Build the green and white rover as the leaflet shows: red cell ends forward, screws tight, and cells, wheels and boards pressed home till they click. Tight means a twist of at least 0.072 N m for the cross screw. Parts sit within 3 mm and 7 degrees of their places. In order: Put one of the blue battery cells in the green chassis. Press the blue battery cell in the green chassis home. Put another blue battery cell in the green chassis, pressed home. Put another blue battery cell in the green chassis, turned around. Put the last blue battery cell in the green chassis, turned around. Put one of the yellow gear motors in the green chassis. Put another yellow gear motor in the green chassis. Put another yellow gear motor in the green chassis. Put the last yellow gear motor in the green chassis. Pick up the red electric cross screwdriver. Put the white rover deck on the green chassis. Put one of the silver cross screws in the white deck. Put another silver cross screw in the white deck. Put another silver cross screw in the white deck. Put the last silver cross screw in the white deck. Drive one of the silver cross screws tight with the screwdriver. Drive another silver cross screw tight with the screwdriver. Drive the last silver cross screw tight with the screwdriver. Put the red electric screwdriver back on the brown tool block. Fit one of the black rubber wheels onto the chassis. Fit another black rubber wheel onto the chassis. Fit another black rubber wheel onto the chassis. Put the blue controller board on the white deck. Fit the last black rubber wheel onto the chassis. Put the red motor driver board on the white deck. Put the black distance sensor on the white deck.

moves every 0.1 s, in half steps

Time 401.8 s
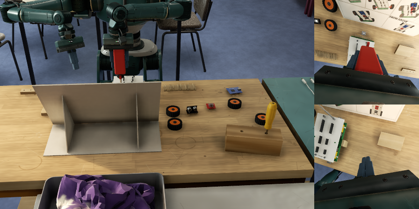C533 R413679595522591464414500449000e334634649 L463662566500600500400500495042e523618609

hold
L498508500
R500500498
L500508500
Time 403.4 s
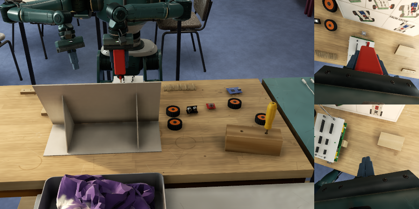C533 R413679595522591464414500449000e334634649 L463662566500600500400500495042e523618609

hold
hold
hold
hold
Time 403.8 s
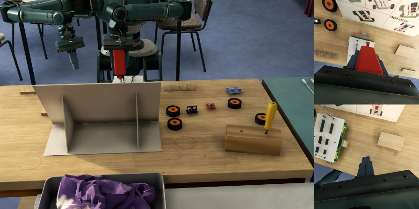C533 R413679595522591464414500449000e334634649 L463662566500600500400500495042e523618609

L500510502
hold
hold
hold
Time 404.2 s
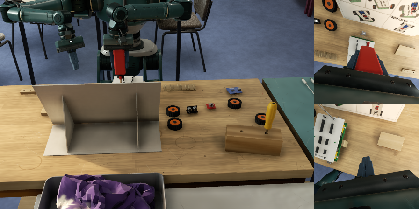C533 R413679595522591464414500449000e334634649 L463662566500600499400500495042e524618609

hold
L500510500
hold
hold
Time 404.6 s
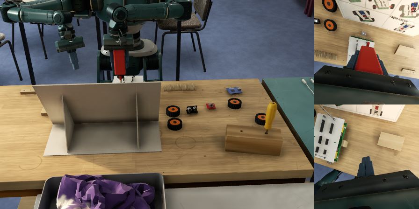C533 R413679595522591464414500449000e334634649 L463662566500600499400500495042e524618609

L500510500
hold
hold
hold
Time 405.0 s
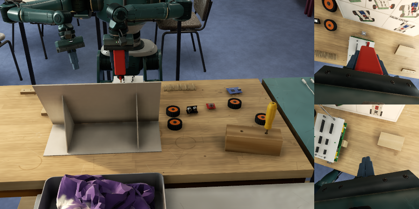C533 R413679595522591464414500449000e334634649 L463662566500600500400500495042e523618609

hold
hold
hold
hold
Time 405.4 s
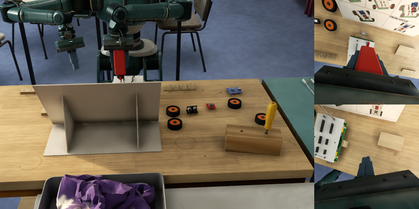C533 R413679595522591464414500449000e334634649 L463662566500600500400500495042e523618609

hold
hold
hold
hold
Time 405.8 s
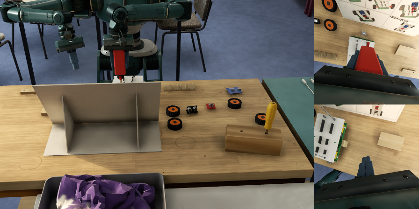C533 R413679595522591464414500449000e334634649 L463663566500600500400500495042e523618609

hold
hold
hold
hold
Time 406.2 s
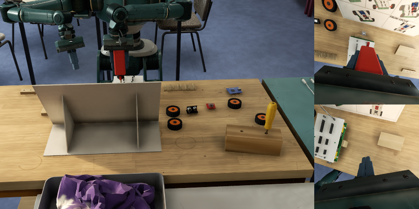C533 R413679595522591464414500449000e334634649 L463663566500600500400500495042e523618609

hold
hold
hold
hold
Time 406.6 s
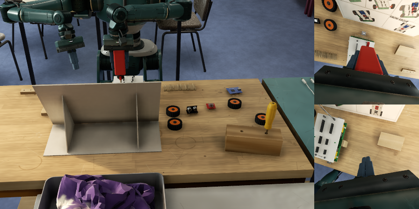C533 R413679595522591464414500449000e334634649 L463663566500600500400500494042e523618609

hold
hold
hold
hold
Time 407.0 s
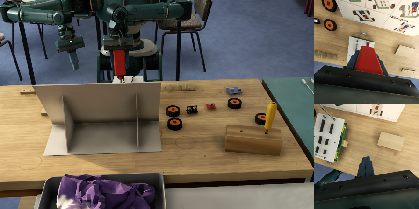C533 R413679595522591464414500449000e334634649 L463663566500600500400500495042e523618609

hold
hold
hold
hold
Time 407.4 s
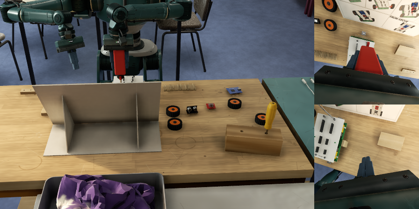C533 R413679595522591464414500449000e334634649 L463663566500600500400500495042e523618609

L500506500
L500500502
L500498502
L500498500
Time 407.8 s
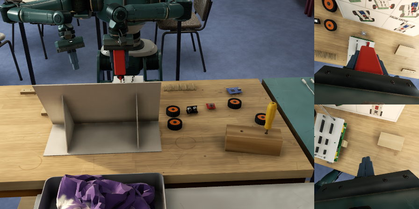C533 R413679594522591464414500449000e334634649 L463662566500600500400500495042e524618609

L500496500
hold
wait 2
L500492500
L500484500
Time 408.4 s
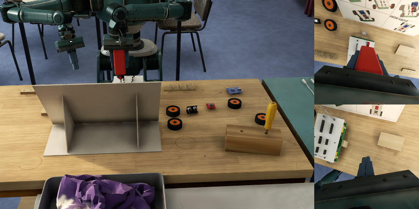C533 R413679594522591464414500449000e334634649 L463662566500600500400500495042e523618609

L500476500
L504474501
L518480501
L534486502
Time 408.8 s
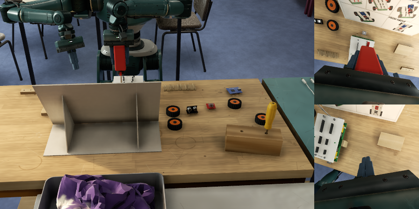C533 R413679594522591464414500449000e334634649 L464658566500600500400500495042e524616609

L544492502
L544494502
L538500503
L526504503
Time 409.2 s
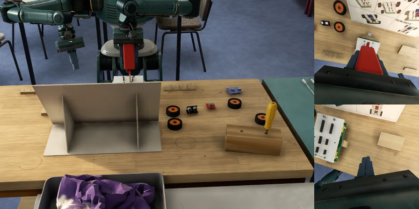C533 R413679594522591464414500449000e334634649 L473657567499600500400499495042e532616611

L514508502
L504508501
L500506500
hold
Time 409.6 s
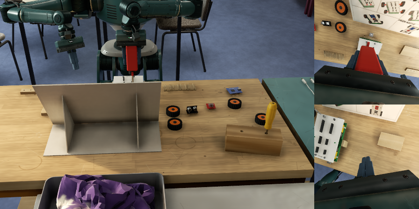C533 R413679594522591464414500449000e334634649 L475659567500600500400500495042e534617611

hold
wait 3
L500500500
L500502498
L500504498
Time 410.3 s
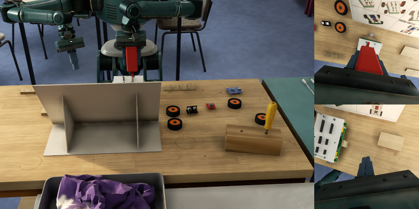C533 R413679594522591464414500449000e334634649 L475659567500600500400500495042e534617611

L500506500
L500506502
L500506502
L500504500
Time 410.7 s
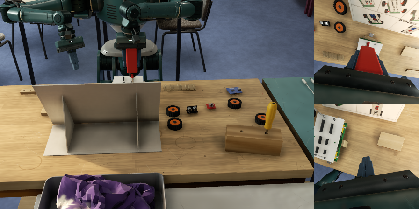C533 R413679594522591464414500449000e334634649 L475661567500600500400500495042e534618611

L500504500
L500502500
L500502500
L500504500
hold
L500506500
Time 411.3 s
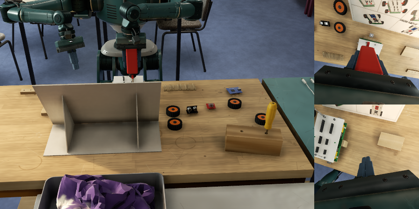C533 R413679595522591464414500449000e334634649 L475661567500600500400500495042e534618610

L500508500
L500510500
hold
hold
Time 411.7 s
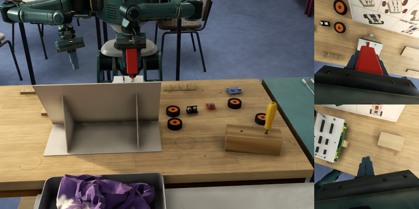C533 R413679595522591464414500449000e334634649 L475661567500600500400500495042e534618610

L500512500
hold
hold
hold
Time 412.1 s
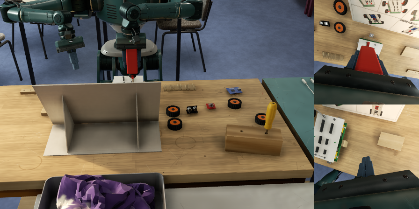C533 R413679595522591464414500449000e334634649 L475662567500600499400500495042e534618610

hold
hold
L500512500
hold
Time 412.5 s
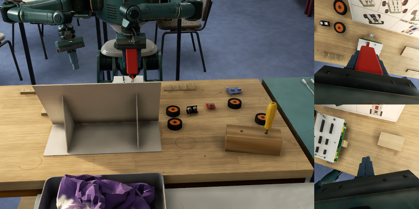C533 R413679595522591464414500449000e334634649 L475662567500600499400500495042e534618610

hold
hold
hold
hold
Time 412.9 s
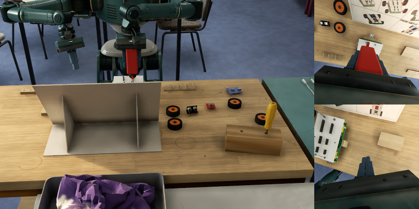C533 R413679595522591464414500449000e334634649 L475662567500600499400500495042e534618610

hold
hold
L500512500
hold
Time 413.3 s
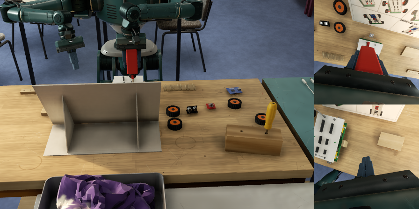C533 R413679595522591464414500449000e334634649 L475662567500600499400500495042e535618610

hold
hold
hold
hold
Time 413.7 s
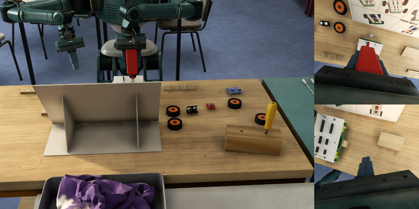C533 R413679595522591464414500449000e334634649 L475662567500600499400500495042e535619610

hold
hold
hold
hold
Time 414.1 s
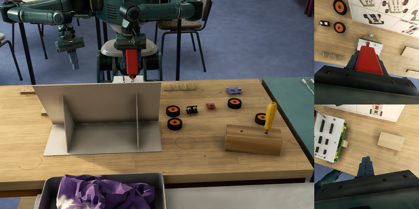C533 R413679595522591464414500449000e334634649 L475662567500600500400500495042e535619610

L500512500
hold
hold
hold
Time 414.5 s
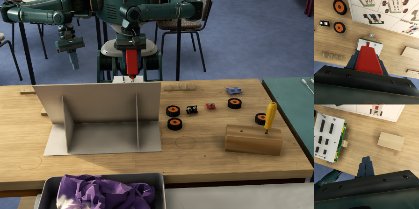C533 R413679595522591464414500449000e334634649 L475662567500600500400500495042e535619610

hold
hold
hold
hold
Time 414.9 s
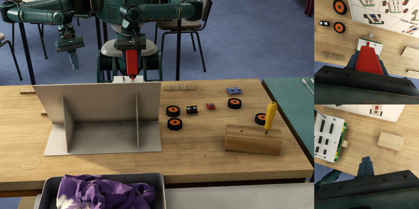C533 R413679595522591464414500449000e334634649 L475662567500600500400500495042e535619610

hold
hold
hold
hold
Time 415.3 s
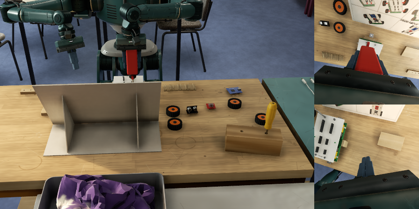C533 R413679595522591464414500449000e334634649 L475663567500600500400500495042e535619610

hold
hold
hold
hold
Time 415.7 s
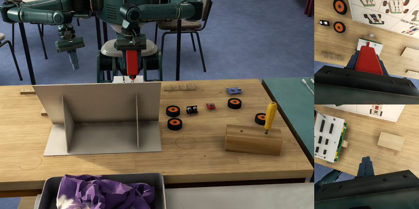C533 R413679595522591464414500449000e334634649 L475663567500600500400500494042e535619610

hold
L500500498500500500500
hold
hold
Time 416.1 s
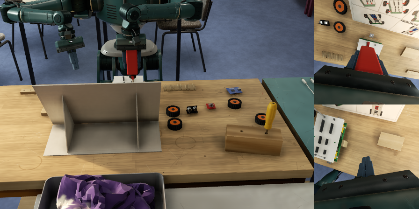C533 R413679594522591464414500449000e334634649 L475662567500600500400500494042e534619610

hold
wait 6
L500496500
L500492500
L500488500
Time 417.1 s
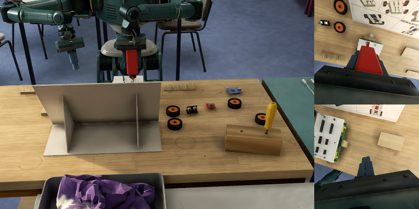C533 R413679594522591464414500449000e334634649 L475662567500600500400500494042e534618610

L498488500
hold
hold
hold
L500492502
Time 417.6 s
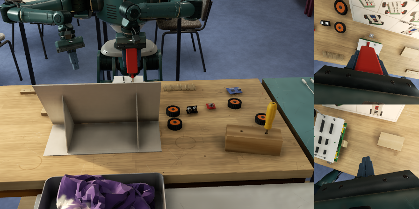C533 R413679594522591464414500449000e334634649 L475661566500600500400500494042e534618610

L500486502
L500478500
L502474498
L511474498
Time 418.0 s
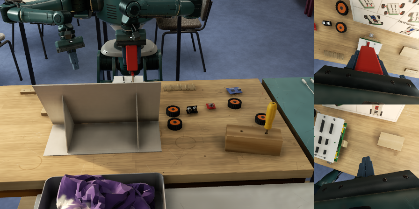C533 R413679594522591464414500449000e334634649 L475657566500600500400500494042e534616611

L521476498500502500500
L537484496500504500500
L554492493500506500500
L569498488500506500500
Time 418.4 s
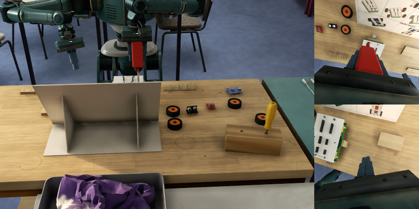C533 R413679594522591464414500449000e334634649 L482654565500600500400500496042e539615612

L580498484500508500500
L586496483500508500500
L590498483500508500500
L592500484500508500500
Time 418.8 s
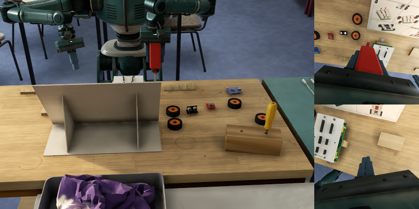C533 R413679594522591464414500449000e334634649 L500654562500600500400500502042e549616616

L594500486500508500500
L594498486500508500500
L592496486500510500500
L592496484500510498500
